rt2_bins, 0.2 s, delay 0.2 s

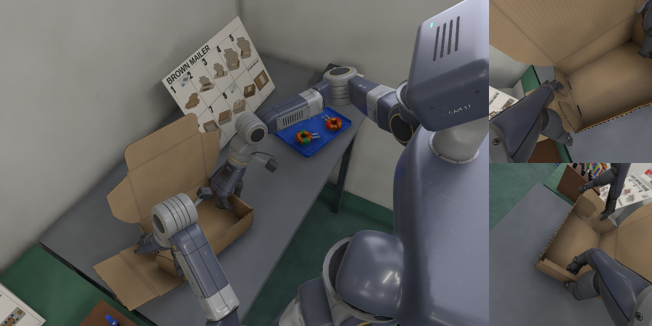R 473 -27 43, -2 -7 -100, 33 94 -7, 4, tips 15 38 124, 23 56 123, 9 58 123, -10 43 56, -23 41 51. L 488 210 103, -26 12 -96, -96 10 27, 96, tips -9 -11 123, 20 -129 107, 4 -129 109, -12 -131 104, -31 -125 84. Base. Camera 105 477 922, 35 -56 -75, -88 -47 -6

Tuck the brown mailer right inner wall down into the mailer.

0 129 112 128 128 128 134 255 128 128 128 128 128 128 128 128 128 128 128 128 128 128 128 122 113 135 119 114 105 0 128 128 128 128 128 128 127 129 129 128 128 128 128 128 128 128 128 128
